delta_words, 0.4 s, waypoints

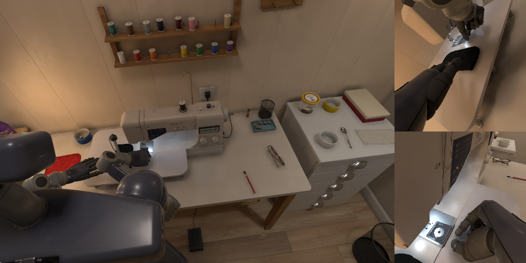R -305 914 610, -10 87 49, 98 -1 21, 0, tips 15 35 124, 16 58 125, 6 44 75, -10 40 66, -21 39 60. L -527 906 476, 5 99 15, -61 15 -78, 29, tips 56 -104 74, 27 -144 97, 4 -153 101, -18 -145 98, -40 -123 85. Base. Camera 1749, -3 77 64, 100 4 0

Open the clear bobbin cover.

R left 1 down 1 away 3 tipnear 1 tipleft 3 open 1t498499500i500500500m500500500r500500500l500500501 L right 0 close 1t500500500i500501501m500500500r500500500l500500500 B500500500
